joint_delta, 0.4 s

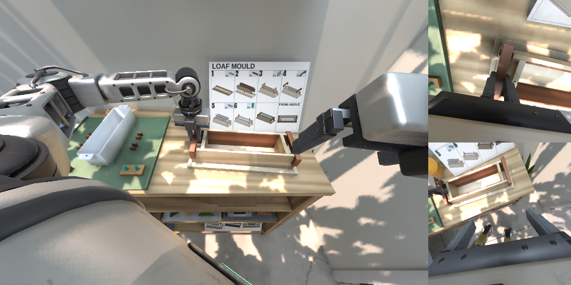R joints -38 147 77 133 -70 68 -104, 313 -58 318, 38 14 -91, 34 -94 0, 110. L joints 70 65 -77 114 -100 89 73, 391 284 98, 0 0 -100, 42 -91 0, 17. Torso joints 459. Base. Head 30 48. Camera 108 39 480, 58 34 -74, 50 -87 0

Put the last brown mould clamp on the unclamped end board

R500500500499500500500500 L489499495498489487499483 B500500500
